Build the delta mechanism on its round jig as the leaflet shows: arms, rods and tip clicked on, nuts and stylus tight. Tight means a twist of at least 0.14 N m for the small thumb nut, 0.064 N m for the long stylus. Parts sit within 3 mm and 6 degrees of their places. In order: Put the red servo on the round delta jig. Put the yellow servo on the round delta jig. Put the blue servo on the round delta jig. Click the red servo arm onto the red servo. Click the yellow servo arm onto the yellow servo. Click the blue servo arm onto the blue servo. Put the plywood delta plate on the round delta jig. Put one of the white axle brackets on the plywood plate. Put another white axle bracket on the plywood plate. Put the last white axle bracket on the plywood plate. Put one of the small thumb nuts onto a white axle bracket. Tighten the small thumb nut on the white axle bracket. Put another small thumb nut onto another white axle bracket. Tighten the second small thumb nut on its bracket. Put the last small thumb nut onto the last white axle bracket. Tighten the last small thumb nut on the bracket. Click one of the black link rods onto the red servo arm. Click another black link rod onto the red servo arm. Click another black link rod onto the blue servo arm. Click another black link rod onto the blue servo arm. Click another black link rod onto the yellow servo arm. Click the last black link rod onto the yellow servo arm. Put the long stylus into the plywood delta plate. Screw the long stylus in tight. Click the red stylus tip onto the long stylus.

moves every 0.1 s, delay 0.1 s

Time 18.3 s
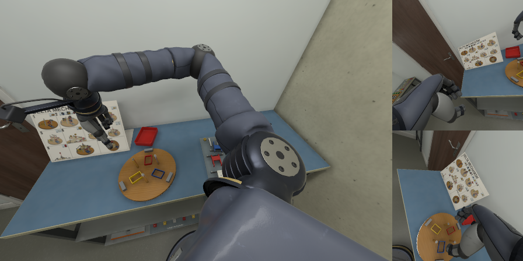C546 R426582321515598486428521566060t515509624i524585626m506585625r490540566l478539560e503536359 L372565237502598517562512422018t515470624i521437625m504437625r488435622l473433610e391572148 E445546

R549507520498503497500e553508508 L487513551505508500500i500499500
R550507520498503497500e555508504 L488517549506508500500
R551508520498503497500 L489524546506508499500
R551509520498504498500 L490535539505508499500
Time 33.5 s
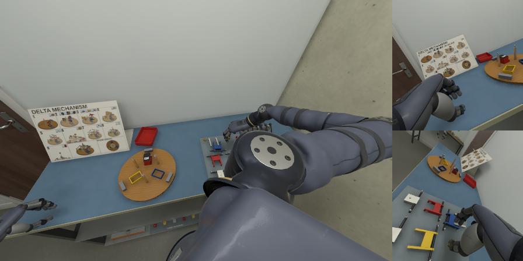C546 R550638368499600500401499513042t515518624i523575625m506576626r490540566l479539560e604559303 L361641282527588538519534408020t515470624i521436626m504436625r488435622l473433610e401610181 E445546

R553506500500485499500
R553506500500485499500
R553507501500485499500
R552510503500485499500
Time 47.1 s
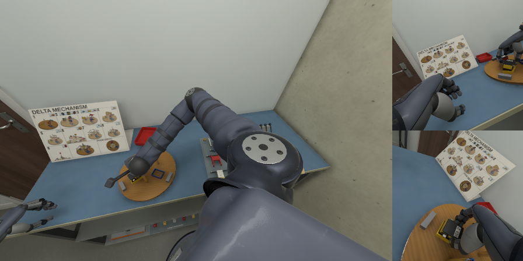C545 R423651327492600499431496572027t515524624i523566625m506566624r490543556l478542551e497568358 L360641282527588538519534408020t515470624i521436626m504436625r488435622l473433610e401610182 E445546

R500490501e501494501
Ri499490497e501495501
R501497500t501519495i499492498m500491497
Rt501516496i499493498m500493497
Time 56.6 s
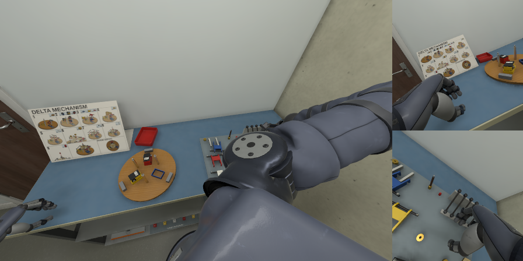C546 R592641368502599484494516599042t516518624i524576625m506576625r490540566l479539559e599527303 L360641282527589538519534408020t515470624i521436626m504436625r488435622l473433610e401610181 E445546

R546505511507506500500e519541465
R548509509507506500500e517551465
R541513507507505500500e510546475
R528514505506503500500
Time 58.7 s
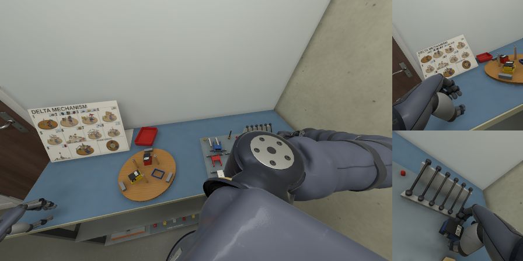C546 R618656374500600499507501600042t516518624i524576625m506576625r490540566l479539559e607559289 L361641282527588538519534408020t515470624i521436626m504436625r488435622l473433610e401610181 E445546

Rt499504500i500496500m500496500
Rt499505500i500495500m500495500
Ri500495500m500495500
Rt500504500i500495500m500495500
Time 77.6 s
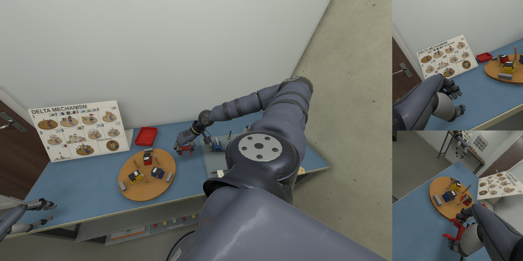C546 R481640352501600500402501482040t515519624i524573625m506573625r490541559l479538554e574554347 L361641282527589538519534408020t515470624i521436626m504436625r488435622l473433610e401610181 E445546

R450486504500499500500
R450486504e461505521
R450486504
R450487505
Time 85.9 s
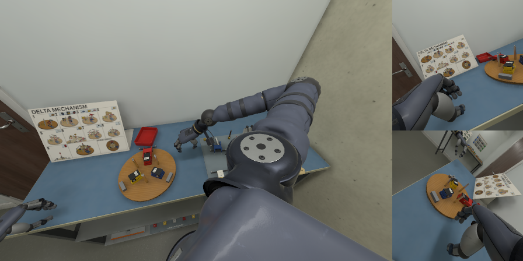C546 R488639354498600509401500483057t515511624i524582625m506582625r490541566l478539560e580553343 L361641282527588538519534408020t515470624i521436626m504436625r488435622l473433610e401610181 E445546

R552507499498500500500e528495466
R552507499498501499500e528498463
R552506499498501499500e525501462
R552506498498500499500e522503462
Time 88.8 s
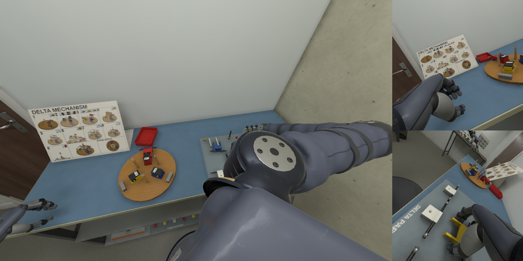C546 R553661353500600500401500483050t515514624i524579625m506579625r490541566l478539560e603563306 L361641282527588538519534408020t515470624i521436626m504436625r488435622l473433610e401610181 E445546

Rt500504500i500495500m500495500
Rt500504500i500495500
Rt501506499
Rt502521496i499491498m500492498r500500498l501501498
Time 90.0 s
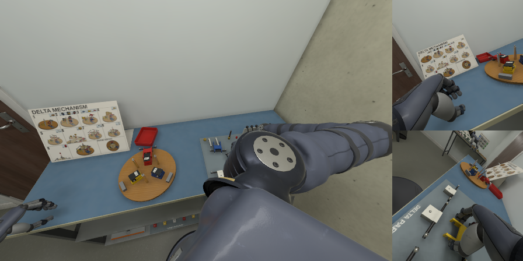C546 R553661353500600500401500484039t515519624i525573625m506574625r490541560l479540554e603563306 L361641282527588538519534408020t515470624i521436626m504436625r488435622l473433610e401610181 E445546

hold
hold
hold
Ri497481495
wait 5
R497491499500498500500
R493482498500494500500
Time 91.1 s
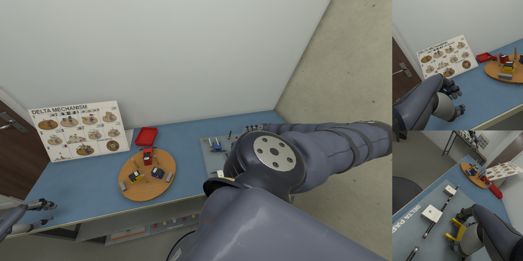C546 R553661353500600500401500484040t515519624i524573625m506574625r490540559l479539554e603563306 L361641282527588538519534408020t515470624i521436626m504436625r488435622l473433610e401610181 E445546

R480478495500489500500
R467479492500484500500
R460483490500482500500
R458487490499482500500
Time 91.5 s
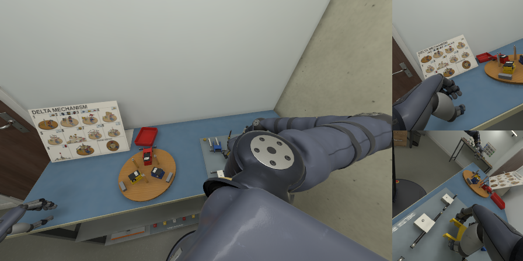C546 R545653351500600500405501468040t515519624i524573625m506574625r490540559l479539554e602558310 L360641282527588538519534408020t515470624i521436626m504436625r488435622l473433610e401610181 E445546

R458490491499482500500
R458491490500482500500
R457491490500482500500
R457491490500482500500
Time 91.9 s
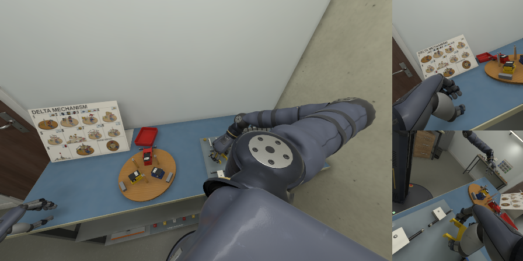C546 R527648346501600500417501444040t515519624i524573625m506574625r490540559l479539554e596556323 L361641282527589538519534408020t515470624i521436626m504436625r488435622l473433610e401610181 E445546

R457491490500482500500
R458491490500482500500
R458492490499482501500
R457492490499482501500
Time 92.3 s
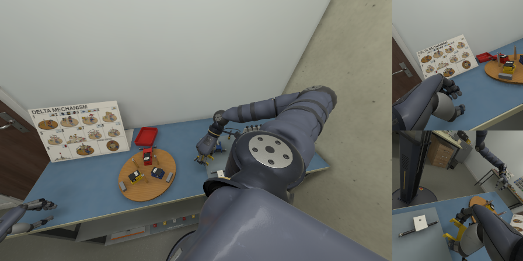C546 R508644342501600500436501423040t515519624i524573625m506574625r490540559l479539554e584556339 L361641282527589538519534408020t515470624i521436626m504436625r488435622l473433610e401610181 E445546

R457491490500482500500
R457491490500482500500
R457491490500482500500
R457491490500482501500
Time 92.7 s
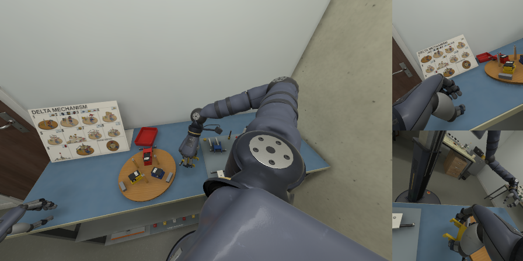C546 R490641337501600500459500409040t515519624i524573625m506574625r490540559l479539554e565556353 L361641282527589538519534408020t515470624i521436626m504436625r488435622l473433610e401610181 E445546

R458492490500482500500
R458492490500482500500e442494517
R458492489500482500500
R457491490500482501500
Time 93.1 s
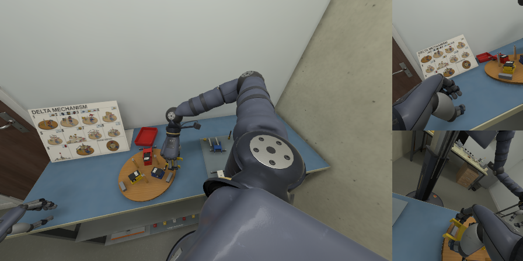C546 R471637333501600500486500401040t515519624i524573625m506574625r490540559l479539554e541555362 L361641282527589538519534408020t515470624i521436626m504436625r488435622l473433610e401610181 E445546

R457491489500482501500
R458491490500482500500
R458492490500482500500
R457492490500482500500e443499490
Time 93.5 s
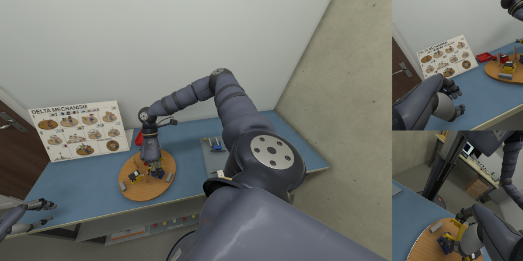C546 R452633329501600500513500401040t515519624i524573625m506574625r490540559l479539554e516554364 L361641282527589538519534408020t515470624i521436626m504436625r488435622l473433610e401610181 E445546

R457493489500482500500e443498485
R457495490501482501500e445500481
R457500490501482501500
R459507490501482500500
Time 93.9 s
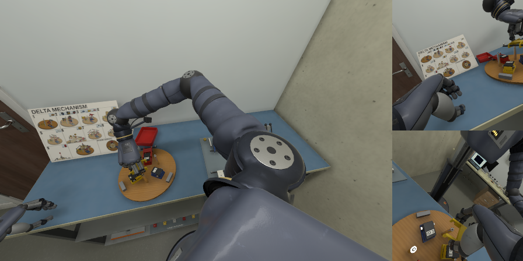C546 R434630324501600500540500408040t515519624i524573625m506574625r490540559l479539554e492554357 L361641282527589538519534408020t515470624i521436626m504436625r488435622l473433610e401610181 E445546

R465518491500481500500
R472528493500482500500
R484531496501487501500e474519476
R495529499501493501500e485515485
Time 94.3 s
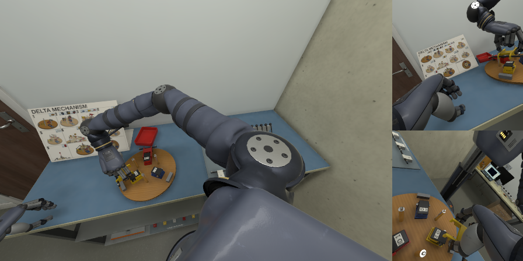C546 R418637320501600500563499423040t515519624i524573625m506574625r490540559l479539554e471562344 L361641282527589538519534408020t515470624i521436626m504436625r488435622l473433610e401610181 E445546

R501522501
R502514501
R501506501
hold
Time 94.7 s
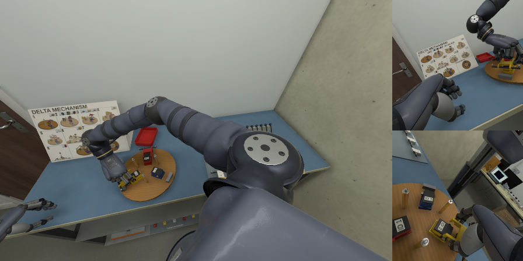C546 R417647320501600501568500427040t515519624i524573625m506574625r490540559l479539554e467567339 L360641282527588538519534408020t515470624i521436626m504436625r488435622l473433610e401610181 E445546

R500500500500499500500
hold
R500500500500500500500
hold
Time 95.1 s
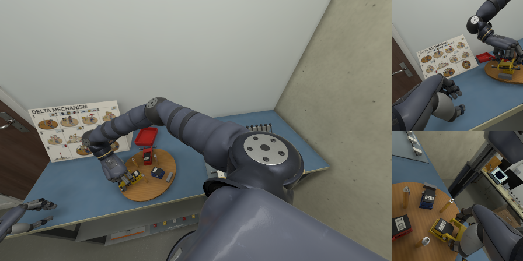C546 R417647320501600501568500427040t515519624i524573625m506574625r490540559l479539554e467568339 L361641282527588538519534408020t515470624i521436626m504436625r488435622l473433610e401610181 E445546

hold
R500501499
R500503499501501500500
R500508499
R500512500
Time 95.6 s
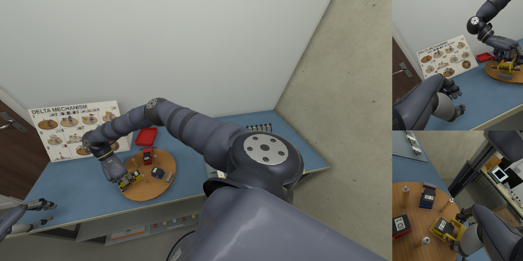C546 R417648320500600502568501426040t515519624i524573625m506574625r490540559l479539554e467568339 L361641282527588538519534408020t515470624i521436626m504436625r488435622l473433610e401610181 E445546

R500511500
R501509501
hold
hold
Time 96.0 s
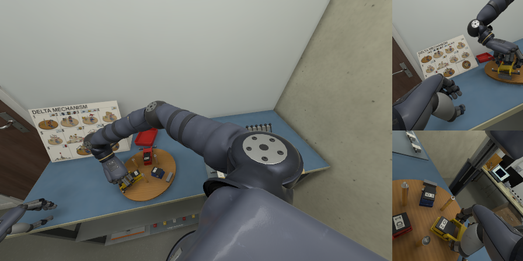C545 R416652320500600503568502426040t514519624i524573625m506574625r490540559l479539554e466570338 L360641282527588538519534408020t515470624i521436626m504436625r488435622l473433610e401610182 E445546

hold
hold
hold
R500500500
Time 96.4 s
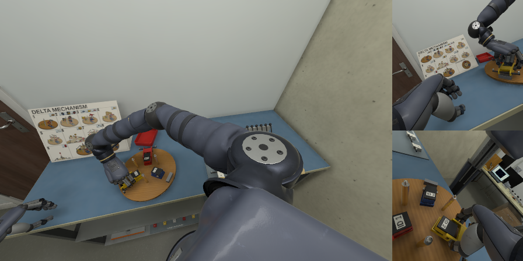C546 R417652320501600502568501426040t514519624i524573625m506574625r490540559l479539554e466571338 L361641282527588538519534408020t515470624i521436626m504436625r488435622l473433610e401610181 E445546

hold
R500503500
R500507500
R500510500
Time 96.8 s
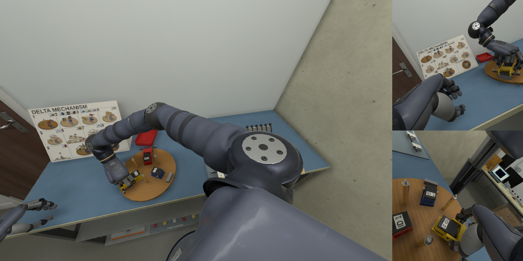C546 R417653320501600502568501426040t514519624i524573625m506574625r490540559l479539554e466571337 L361641282527588538519534408020t515470624i521436626m504436625r488435622l473433610e401610181 E445546

R500511500
R500514500
R500516501
R501515501
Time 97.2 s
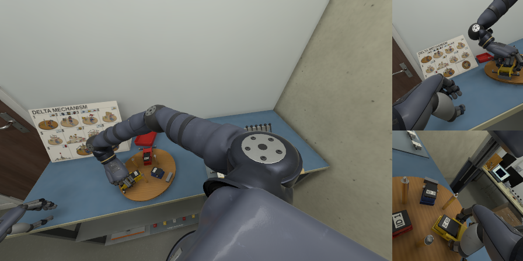C545 R416655320500600502568501426039t515519624i523572625m507573624r490540559l479539554e465573337 L360641282526588538519534408020t515470624i521436626m504436625r488435622l473433610e400610182 E445546

R501514501
R501507501e499500499
R501501501
R501498501
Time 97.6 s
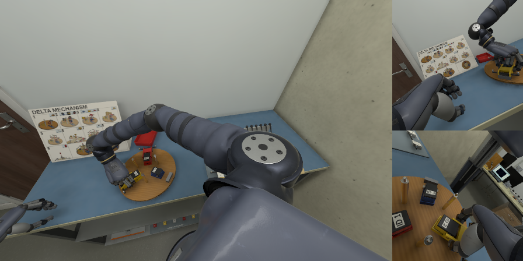C545 R416654320500600502568502426039t515518624i523572625m507573624r490540559l479539554e465572337 L360641282527588538519534408020t515470624i521436626m504436625r488435622l473433610e401610182 E445546

R501495501
hold
R500497500
hold
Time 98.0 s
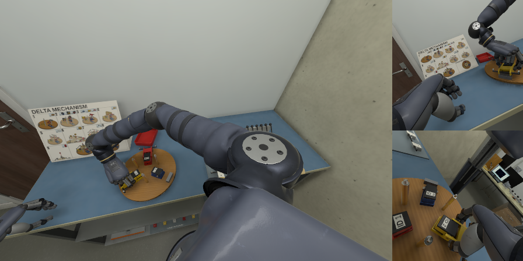C546 R417653320500600502568501426040t515518624i523573625m507573624r490540559l479539554e466571338 L361641282527588538519534408020t515470624i521436626m504436625r488435622l473433610e401610181 E445546

hold
hold
hold
R501502500
R500504500
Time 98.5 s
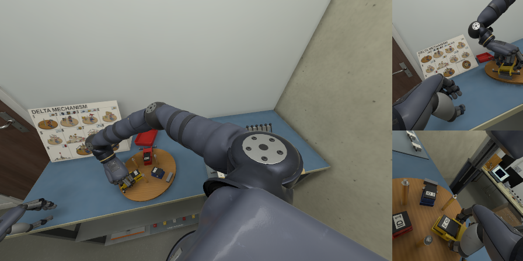C546 R417653320501600502568501426040t515518624i523573625m507573624r490540559l479539554e466571337 L361641282527588538519534408020t515470624i521436626m504436625r488435622l473433610e401610181 E445546

hold
R500501501
hold
hold
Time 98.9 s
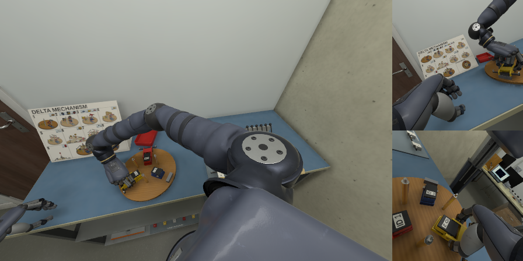C546 R417654320500600502568501426040t515518624i523573625m507573624r490540559l479539554e466572337 L361641282527588538519534408020t515470624i521436626m504436625r488435622l473433610e401610181 E445546

Rt502527493i499486497m499487496l500499500
Rt500509499i500495499m500495499l500499500
Rt500499500i500501500m500501500l500501500
Rt500498500i500502500m500502500l500501500
Rt500497500i500503500m500503500
Rt500496500i500504500m500504500
Rt500493500i500508500m500508500r500500502l501500502
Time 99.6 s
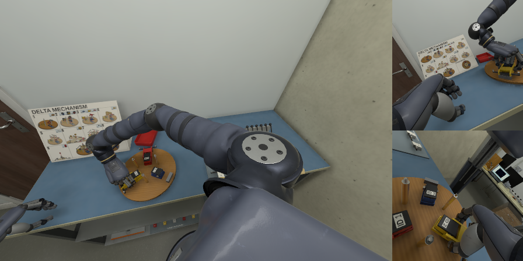C546 R417654320500600502568501426045t515516624i523576626m507576625r490541559l479539554e466572337 L361641282527588538519534408020t515470624i521436626m504436625r488435622l473433610e401610181 E445546

Rt500496500i500506500r500500504
R501500499i501503500m499503501
Rt500501500r500500503l500500502
Rr500500502
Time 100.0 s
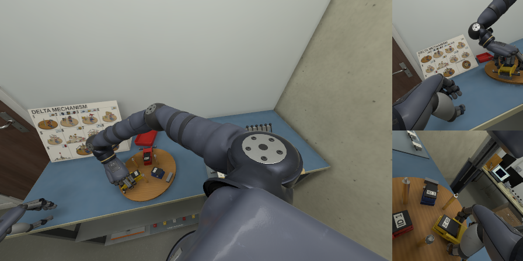C546 R417654320501600502568501426058t515510624i523583626m507583625r490540562l479539556e466572337 L361641282527588538519534408020t515470624i521436626m504436625r488435622l473433610e401610181 E445546

Rr500500502l500500502
Rr500500502
Rr500500502l500500502
hold
R500497500t500501500m500499500
R500481500i500499500
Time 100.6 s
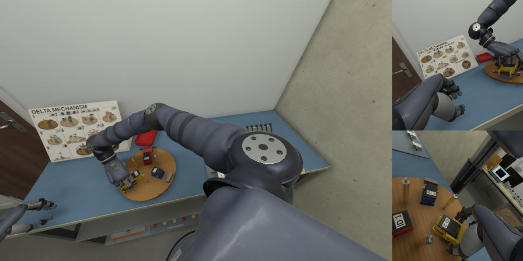C546 R417654320501600502568501426056t515511624i524582626m506582626r490540566l479539559e466572337 L361641282527588538519534408020t515470624i521436626m504436625r488435622l473433610e401610181 E445546

R500466500500501500500e506477511
R501468500500508500500
R502478501500515500500
R504483502500518500500
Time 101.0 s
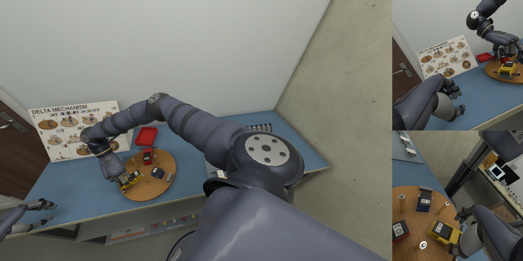C546 R417642320501600502562501421055t515512624i524582626m506581626r490540566l478539560e469565341 L361641282527588538519534408020t515470624i521436626m504436625r488435622l473433610e401610181 E445546

R505484503499519500500
R507486504499519500500e520490517
R509487504500519500500e523487517
R512489505500519500500
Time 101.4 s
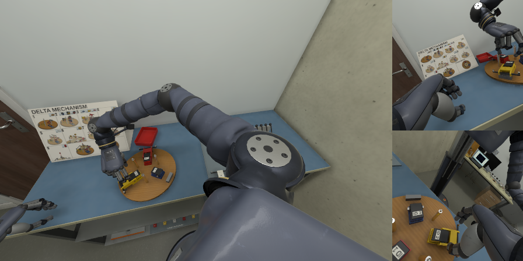C546 R419636321501600502537501407055t515512624i524581626m506581626r490540566l478539560e477560348 L361641282527588538519534408020t515470624i521436626m504436625r488435622l473433610e401610181 E445546

R513491506500519500500
R514493507499519500500
R514495507499519500500
R515497507500519500500e531492513
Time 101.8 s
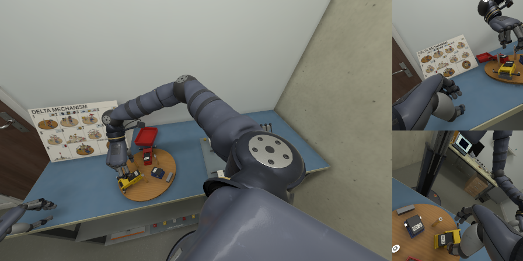C546 R425632324502600501509501400055t515512624i524581626m506581626r490540566l478539560e489557356 L361641282527588538519534408020t515470624i521436626m504436625r488435622l473433610e401610181 E445546

R515497507500519500500e529492511
R515498507500519500500e532494511
R515499507500519500500e531496508
R516500507500519500500e532497507
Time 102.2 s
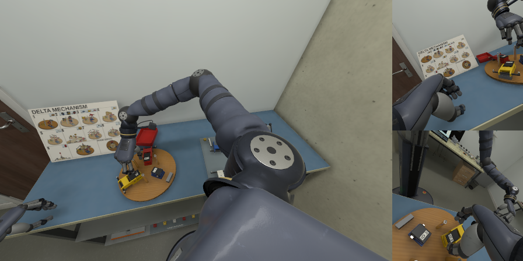C546 R431631327502600501480502402055t515512624i524581626m506581626r490540566l478539560e502554361 L361641282527588538519534408020t515470624i521436626m504436625r488435622l473433610e401610181 E445546

R515501507500519500500e531497506
R515501507500519500500e530496504
R515501507500519501500e529494503 Le500500500
R515502507500519501500e529496502
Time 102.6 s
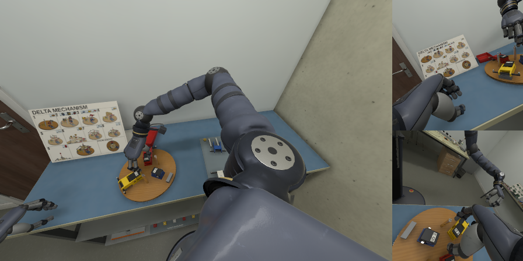C546 R438632330502600501453502412055t515512624i524581626m506581626r490540566l479539560e515553363 L360642282527588538519534408020t515470624i521436626m504436625r488435622l473433610e401610181 E445546

R515502507500519500500e527496501 Le500502500
R515503507500519500500e527496500
R515503507500518500500e528501499 Le500502500
R515502507500518500500e529502498
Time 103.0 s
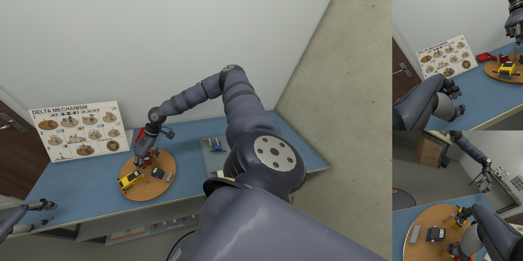C546 R444634333501600500429501429055t515512624i524581626m506581626r490540566l479539560e528552364 L361642282527588538519534408020t515470624i521436626m504436625r488435622l473433610e401611181 E445546

R516503506500519500500e530506497
R515502507500519500500e530506496
R515503507500519500500e527504495
R515502507500519500500
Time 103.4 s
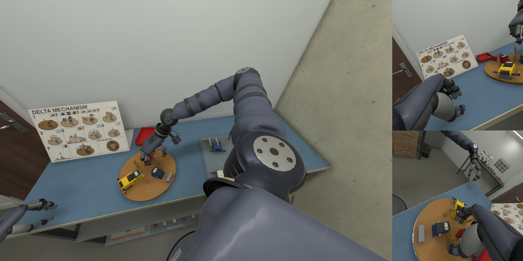C546 R451634336501600500412501452055t515512624i524581626m506581626r490540566l479539560e540553363 L361641282527588538519534408020t515470624i521436626m504436625r488435622l473433610e401610182 E445546

R514502506500519500500
R515502506500519500500
R515502507500519500500
R515503507500519500500
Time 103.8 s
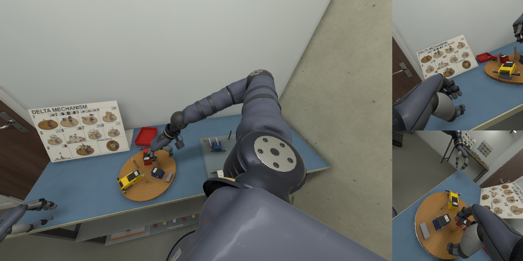C546 R458635339501600499402501479055t515512624i524581626m506581626r490540566l479539560e551554360 L361641282527588538519534408020t515470624i521436626m504436625r488435622l473433610e401610181 E445546

R515503507500519500500
R515503507500520500500
R515502507500520500500
R515502507500519500500
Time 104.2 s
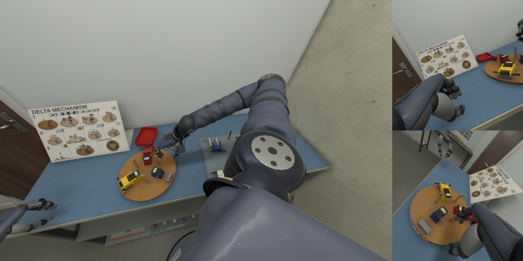C546 R464636342500600499400501508055t515512624i524581626m506581626r490540566l479539560e559556356 L361641282527588538519534408020t515470624i521436626m504436625r488435622l473433610e401610181 E445546

R514502507500519500500
R515503507500519500500
R515503507500519500500
R515502507500519500500
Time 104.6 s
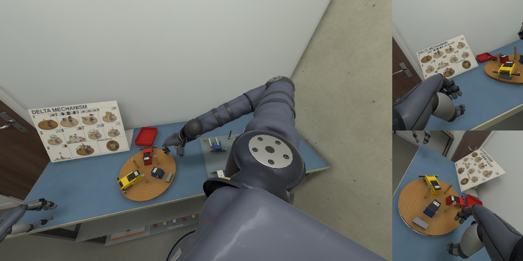C546 R470637346500600499407500536055t515512624i524581626m506581626r490540566l479539560e565557353 L361641282527588538519534408020t515470624i521436626m504436625r488435622l473433610e401610181 E445546

R515502507501519499500
R515503506501519499500
R514503506500519500500
R515503507500519500500
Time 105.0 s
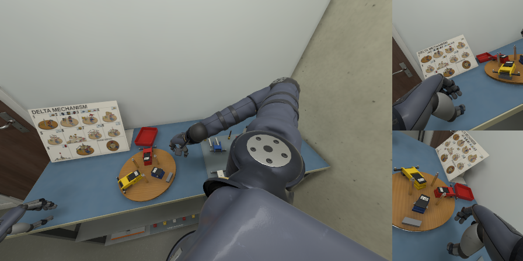C546 R477638349500600500421500561055t515512624i524581626m506581626r490540566l479539560e568557351 L361641282527588538519534408020t515470624i521436626m504436625r488435622l473433610e401610181 E445546

R515503507500519500500
R515503507500519500500
R514502506500518499500
R508501504500511499500
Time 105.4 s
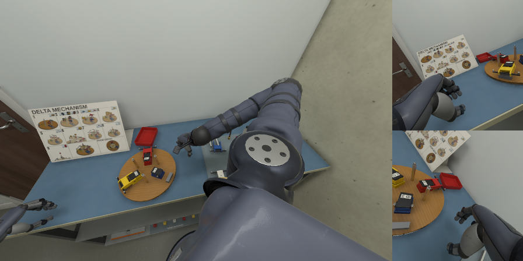C546 R483639352499600499441500581055t515512624i524581626m506581626r490540566l479539560e570557351 L361641282527588538519534408020t515470624i521436626m504436625r488435622l473433610e401610181 E445546

hold
hold
hold
R507501503500508500500
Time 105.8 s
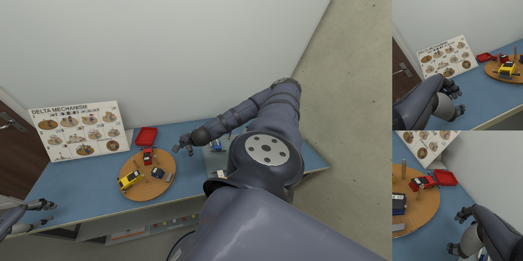C546 R485640352500600499446500584055t515512624i524581626m506581626r490540566l479539560e569557351 L361641282527588538519534408020t515470624i521436626m504436625r488435622l473433610e401610181 E445546

R513502506500516500500
R515503506500519500500
R515503506500519500500
R515502507500519500500
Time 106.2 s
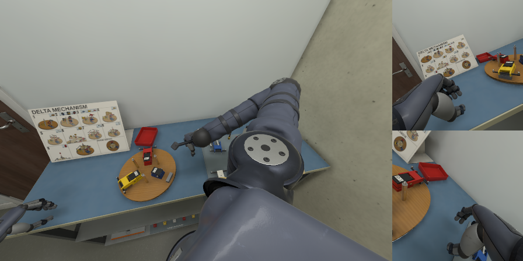C546 R490641355499600499467500594055t515512624i524581626m506581626r490540566l479539560e569557351 L361641282527588538519534408020t515470624i521436626m504436625r488435622l473433610e401610181 E445546

R515502507500519500500
R515503507500519499500
R515503507500519499500
R514502507500519500500
